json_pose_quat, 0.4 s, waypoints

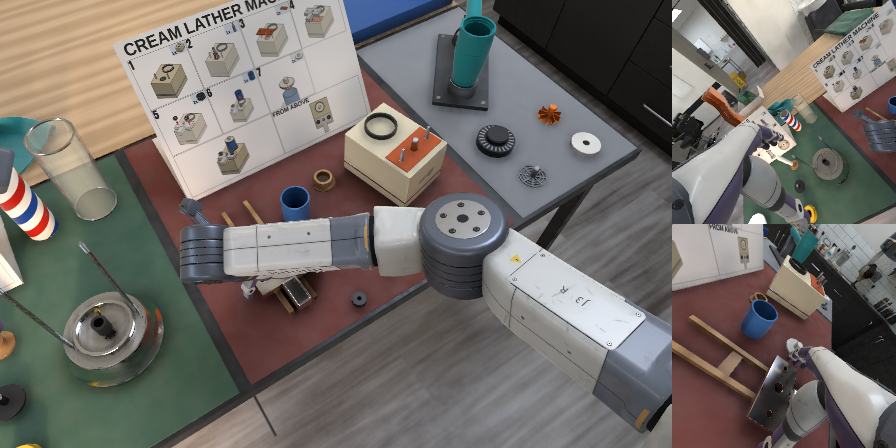R 607 -56 24, 0 0 -100, 5 -100 0, 96, tips 15 -20 119, 21 113 120, 4 114 121, -13 115 117, -28 112 97. L 564 233 408, 0 0 -100, -100 0 0, 96, tips 15 12 123, 21 -106 124, 4 -106 125, -13 -107 122, -28 -104 102. Camera 227 82 794, 45 -29 -84, -54 -84 0
{"right": {"position": [0.607, -0.056, 0.024], "rotation": [0.001, -1.000, -0.023, 0.000], "gripper": 0.096, "thumb": [0.015, -0.020, 0.119], "index": [0.021, 0.113, 0.120], "middle": [0.004, 0.114, 0.121], "ring": [-0.013, 0.115, 0.117], "little": [-0.028, 0.112, 0.097]}, "left": {"position": [0.564, 0.233, 0.408], "rotation": [0.000, 0.707, -0.707, 0.000], "gripper": 0.096, "thumb": [0.015, 0.012, 0.123], "index": [0.021, -0.106, 0.124], "middle": [0.004, -0.106, 0.125], "ring": [-0.013, -0.107, 0.122], "little": [-0.028, -0.104, 0.102]}}

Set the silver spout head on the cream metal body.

{"right": {"rotation": [0.001, -1.000, -0.024, 0.000], "gripper": 0.094, "thumb": [0.015, -0.008, 0.125], "index": [0.021, 0.101, 0.125], "middle": [0.004, 0.101, 0.126], "ring": [-0.013, 0.101, 0.121], "little": [-0.028, 0.102, 0.104]}}
